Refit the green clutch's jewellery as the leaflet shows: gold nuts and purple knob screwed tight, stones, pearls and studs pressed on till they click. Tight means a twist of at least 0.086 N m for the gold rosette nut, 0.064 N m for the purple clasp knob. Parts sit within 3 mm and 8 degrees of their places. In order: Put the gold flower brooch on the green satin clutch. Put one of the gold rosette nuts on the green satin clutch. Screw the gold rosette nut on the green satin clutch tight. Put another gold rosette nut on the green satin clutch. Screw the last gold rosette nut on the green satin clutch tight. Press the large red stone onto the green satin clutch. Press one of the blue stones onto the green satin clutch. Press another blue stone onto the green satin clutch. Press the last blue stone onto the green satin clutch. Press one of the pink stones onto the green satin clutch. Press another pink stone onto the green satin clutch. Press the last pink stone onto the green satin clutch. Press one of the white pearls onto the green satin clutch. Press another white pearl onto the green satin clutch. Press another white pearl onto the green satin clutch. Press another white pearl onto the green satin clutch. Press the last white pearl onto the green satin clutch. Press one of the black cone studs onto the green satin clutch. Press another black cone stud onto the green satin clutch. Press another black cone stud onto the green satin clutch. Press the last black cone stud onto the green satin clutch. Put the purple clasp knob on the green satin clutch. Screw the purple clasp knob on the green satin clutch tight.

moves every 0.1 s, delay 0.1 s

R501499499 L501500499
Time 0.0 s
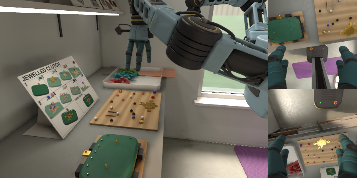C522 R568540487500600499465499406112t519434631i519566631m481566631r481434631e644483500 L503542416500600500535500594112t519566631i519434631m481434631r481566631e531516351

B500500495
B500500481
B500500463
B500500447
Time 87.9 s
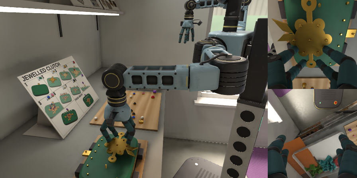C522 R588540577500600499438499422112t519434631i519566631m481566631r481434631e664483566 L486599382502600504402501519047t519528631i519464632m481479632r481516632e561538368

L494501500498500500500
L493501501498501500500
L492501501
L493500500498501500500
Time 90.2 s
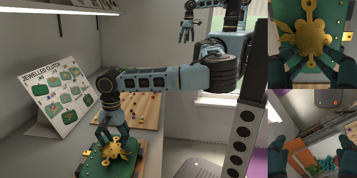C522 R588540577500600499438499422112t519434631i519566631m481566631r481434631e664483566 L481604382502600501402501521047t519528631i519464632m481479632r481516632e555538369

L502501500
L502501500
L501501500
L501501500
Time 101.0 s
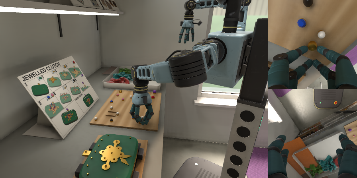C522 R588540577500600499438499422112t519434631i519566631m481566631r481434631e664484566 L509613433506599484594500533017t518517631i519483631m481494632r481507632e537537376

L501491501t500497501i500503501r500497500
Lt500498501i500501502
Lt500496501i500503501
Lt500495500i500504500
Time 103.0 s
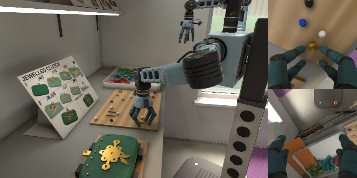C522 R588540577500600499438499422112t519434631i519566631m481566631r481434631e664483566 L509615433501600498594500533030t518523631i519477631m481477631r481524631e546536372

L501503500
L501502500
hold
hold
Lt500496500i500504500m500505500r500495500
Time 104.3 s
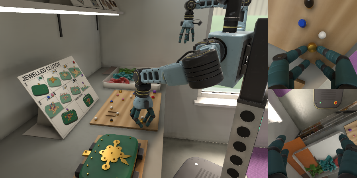C522 R588540578500600499438499422112t519434631i519566631m481566631r481434631e664483566 L508616433500600498594500533019t518516631i519481631m481487631r481514631e546536372

Lm500505500r500496500
Lm500505500r500496500
Lm500505500r500496500
Lr500495500
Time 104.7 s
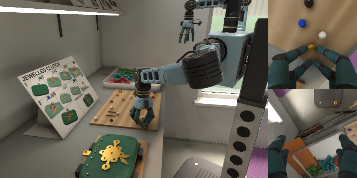C522 R588540578500600499438499422112t519434631i519566631m481566631r481434631e664483566 L508616433500600498594500533019t518517631i519481631m481493631r481510631e546536372

hold
Lt500499500i500501500m500502499r500498499
Lt500496499i500506498m500507497r500494497
Lt500495499i500508498m500509496r500492496
Li500508498
hold
L501499500
L500498500
L500496500t500495499m500509496
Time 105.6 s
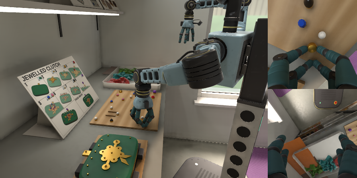C522 R588540578500600499438499422112t519434631i519566631m481566631r481434631e664483566 L509616433500600498594500533017t518516631i519483631m481495631r481507631e545536372

L500495499
L501494499
L501494499
hold
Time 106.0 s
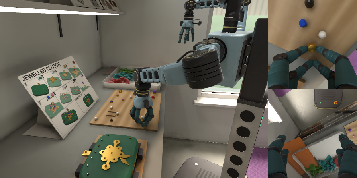C522 R588540578500600499438499422112t519434631i519566631m481566631r481434631e664483566 L508615433501600498594500533017t518516631i519482631m481496631r481507631e546536372

hold
hold
L501499500
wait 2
L501498500
L501496500
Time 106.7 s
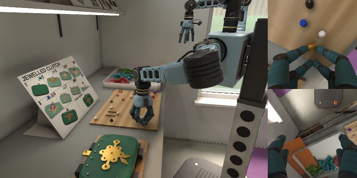C522 R588540577500600499438499422112t519434631i519566631m481566631r481434631e664483566 L508614433501600498594500533017t518516631i519482631m481496631r481507631e546536372

L501493500
L501490499
L501489499
L501489499e504504498
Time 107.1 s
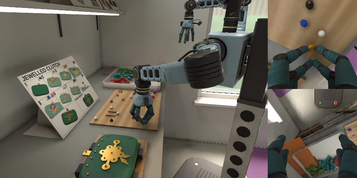C522 R588540577500600499438499422112t519434631i519566631m481566631r481434631e664483566 L508612433501600498594500533017t518516631i519482631m481496631r481507631e547536372

L501490500
L501492500
hold
hold
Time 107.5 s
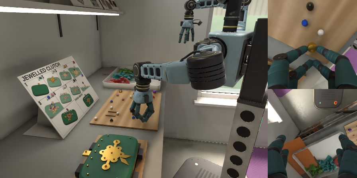C522 R588540577500600499438499422112t519434631i519566631m481566631r481434631e664483566 L508609433500600498594500533017t518516631i519482631m481496631r481507631e548536371

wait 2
L501498500
L501496500
L501493499500499500500
L500491498500497500500
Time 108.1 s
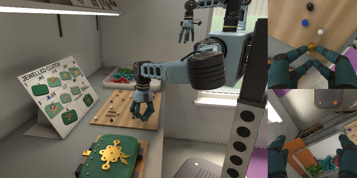C522 R588540577500600499438499422112t519434631i519566631m481566631r481434631e664483566 L508608433501600498594500533017t518516631i519482631m481496631r481507631e548537371

L500488497500492500500
L500487497500487500500
L500486495500482500500
L498486493500478500500
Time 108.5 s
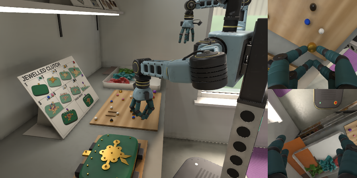C522 R588540577500600499438499422112t519434631i519566631m481566631r481434631e664483566 L508605432501600498592500540017t518516631i519482631m481496631r481507631e549536371

L497487490500476500500
L496488489500476500500
L495489488500475500500e508503498
L495490487499475500500e508504497
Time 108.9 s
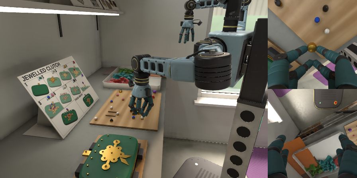C522 R588540577500600499438499422112t519434631i519566631m481566631r481434631e664483566 L507600430501600499579500561017t518515631i519482631m481496631r481507631e552536370

L495491487499475500500
L495492487499476500500
L494493487500476500500
L494494487500476500500
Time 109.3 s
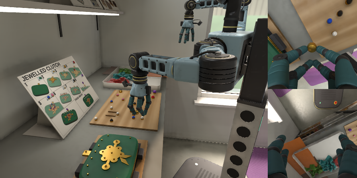C522 R588540577500600499438499422112t519434631i519566631m481566631r481434631e664483566 L505598425502600498559500581017t518515631i519482631m481496631r481507631e555537369

L494494487500475500500
L493494487499475501500
L493495487499475501500e504503498
L492495487500476501500
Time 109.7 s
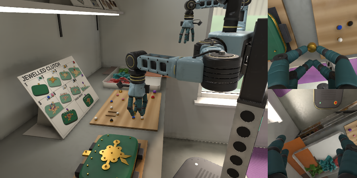C522 R588540577500600499438499422112t519434631i519566631m481566631r481434631e664483566 L503596421502600499534500594017t518515631i519482631m481496631r481507631e556537369

L492495487500476500500
L492495487500476500500
L492496486500475500500
L492497486500475500500
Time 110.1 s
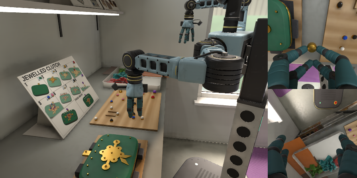C522 R588540577500600499438499422112t519434631i519566631m481566631r481434631e664483566 L500594417502600500507500600017t518515631i519482631m481496631r481507631e557537369

L492497485500475500500e503502499
L492497485499476500500
L492498485499476501500
L492498486499476501500
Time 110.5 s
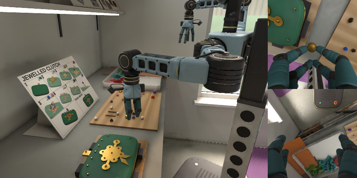C522 R588540577500600499438499422112t519434631i519566631m481566631r481434631e664484566 L497593412503600500479500598017t518515631i519482631m481496631r481507631e558537368

L492498486500475501500
L491498485500475500500
L491498485500475500500e499502500
L491499485500476500500e499503499
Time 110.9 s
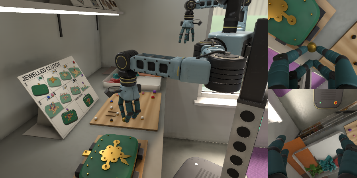C522 R588540577500600499438499422112t519434631i519566631m481566631r481434631e664484566 L494593408502600501453500588017t518515631i519482631m481496631r481507631e559537368

L491499485500476500500e499503500
L491500484499476500500e499501500
L491501484499475500500
L491502484499475501500
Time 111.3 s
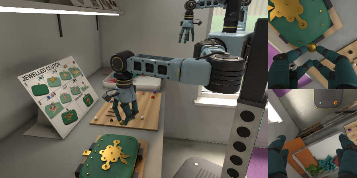C522 R588540577500600499438499422112t519434631i519566631m481566631r481434631e664483566 L491593403502600502431500572017t518515631i519482631m481496631r481507631e558538368

L491503484500475501500
L491504484500476501500
L491506484500476500500
L492508485500476500500t500498499i500505499r500491497e496502500
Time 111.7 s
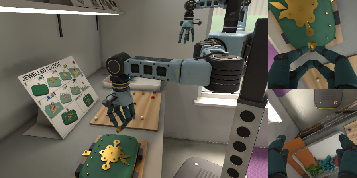C522 R588540577500600499438499422112t519434631i519566631m481566631r481434631e664484566 L487594397502600502414500550010t518512630i519486630m481496631r481507631e558537369

L493510488500477500500t500498499e497503500
L494511491499480500500t500498501i500500502m500501500r500497500
L496511494499485501500t500499502i500500502
L498509497499491501500t500499502i500501502m500501500
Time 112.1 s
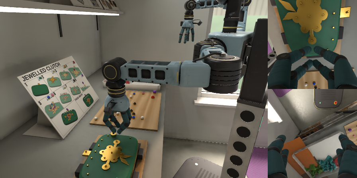C522 R588540577500600499438499422112t519434631i519566631m481566631r481434631e664484566 L484597393502600502404501526003t518510629i519490629m481495631r481507631e557538369

L500507498t500497501i500503501
L501505499t500495500i500504500
L501503500t500495500i500505500
Lt500498499i500503499m500505498r500495498
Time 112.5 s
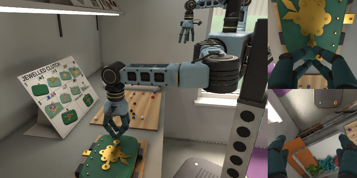C522 R588540577500600499438499422112t519434631i519566631m481566631r481434631e664484566 L484600392501600502402500519000t518507631i519492631m481494632r481507632e556538369

Lt500495497i500508496m500510495r500489495
Lt500494497i500509496m500511495r500488495
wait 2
L500498500500503500500t500497498i500506497m500507496r500492496
L499497500500507500500t500505499i500497499m500497498r500502498
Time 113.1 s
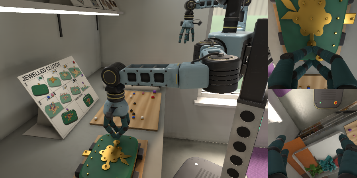C522 R588540577500600499438499422112t519434631i519566631m481566631r481434631e664484566 L484601392501600502402500519000t518505631i519493631m481495632r481506631e556538369

L497496501499514500500t500514500i500487500m500487499r500513499
L495496501499519500500t500516501i500484501m500483500r500517500
L493496501498522501500
L492496502498523501500t500506500
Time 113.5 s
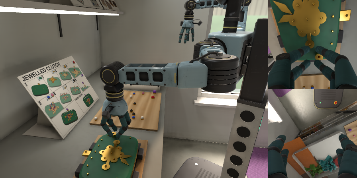C522 R588540577500600499438499422112t519434631i519566631m481566631r481434631e664484566 L483600392501600501405501530016t518517631i519484631m481485631r481515631e555537369

Re500499500 L491497502498523501500m500497500r500503500e492502502
L491498502499523501500
L491499502499523501500
L492499501499523502500
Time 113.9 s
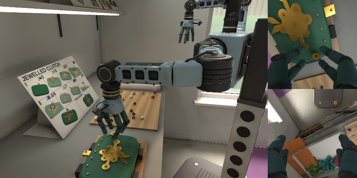C522 R588540577500600499438499422112t519434631i519566631m481566631r481434631e664484566 L479599393500600499416501554029t518523631i519477631m481477631r481523631e552538370

L493500501498523502500
L494500502499522502500
L496501502499519502500
L497501502499515501500
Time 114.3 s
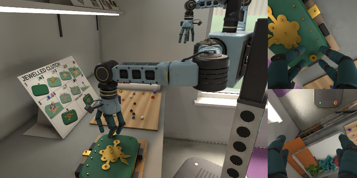C522 R588540577500600499438499422112t519434631i519566631m481566631r481434631e664483566 L477599393498600498432501574029t518523631i519477631m481477631r481523631e550537371

L499500501499510501500
hold
hold
hold
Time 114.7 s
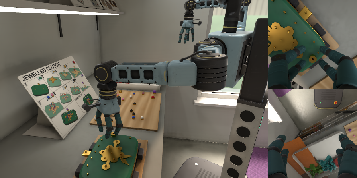C522 R588540577500600499438499422112t519434631i519566631m481566631r481434631e664483566 L476600394497600497443501582029t518523631i519477631m481477631r481523631e549537371

hold
L502501501t500498500i500505499m500504499r500496499
L502503501t500495499i500509498m500509498r500491498
L502506502t500499500i500504499m500503499r500497499
L503508502i500498501m500498501r500502501
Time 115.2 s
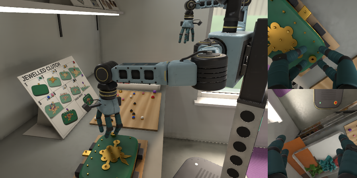C522 R588540577500600499438499422112t519434631i519566631m481566631r481434631e664483566 L476600394497600497444501583021t518520630i519482630m481482630r481518630e549537371

L503510501i500495501m500496501
Re500499500 L502510500e500504500
L501508500i500498500
L501506500
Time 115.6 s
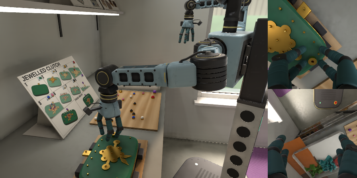C522 R588540577500600499438499422112t519434631i519566631m481566631r481434631e664483566 L476604394497600497443501582026t518521631i519479631m481479631r481521631e549537371

L501503500
hold
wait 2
Lt500496500i500505500m500505500r500495500
hold
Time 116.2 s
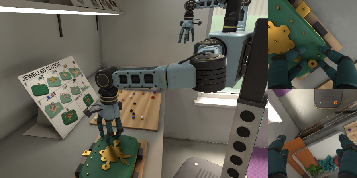C522 R588540577500600499438499422112t519434631i519566631m481566631r481434631e664483566 L476605394497600497443501582026t518521631i519479631m481479631r481521631e549538371

Lt500496500i500505500r500495500
Lt500496500i500505500m500505500r500494500
Lt500496500i500505500m500499500r500499499
Lt500496500i500505500m500499500r500500499
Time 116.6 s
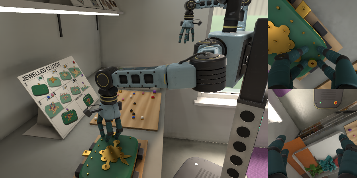C522 R588540577500600499438499422112t519434631i519566631m481566631r481434631e664483566 L476605394497600497443501582015t518516631i519485631m481483632r481517632e549538371

Lt500496500i500505500
Lt500496500i500505500m500501500
Lt500496500i500505500
Lt500496500i500505500
